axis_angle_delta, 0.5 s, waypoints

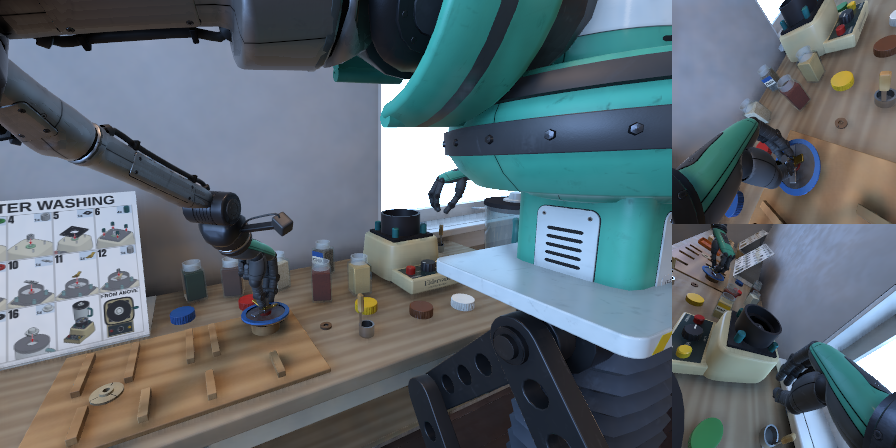R 540 -271 150, 12 24 -96, 42 87 26, 10, tips 15 35 124, 21 59 125, 4 60 125, -12 60 122, -27 62 109. L 369 287 63, 0 0 -100, -81 59 0, 7, tips 15 -37 124, 24 -57 125, 6 -59 125, -10 -43 56, -22 -41 51. Base. Camera -214 372 343, 90 -36 -24, -38 -92 -3

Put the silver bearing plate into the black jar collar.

right position: 0.0 0.0 0.0; gripper: 1.0; thumb: 0.0 0.0 0.0; index: 0.0 0.0 0.0; middle: 0.0 0.0 0.0; ring: 0.0 0.0 0.0; little: 0.0 0.0 0.0
left position: -0.1 0.0 0.9; gripper: 0.0; thumb: 0.3 -1.7 -0.6; index: -0.2 1.0 -0.4; middle: 0.0 0.9 -0.4; ring: 0.0 0.0 0.0; little: 0.0 0.0 0.0
base: 0.0 0.0 0.0
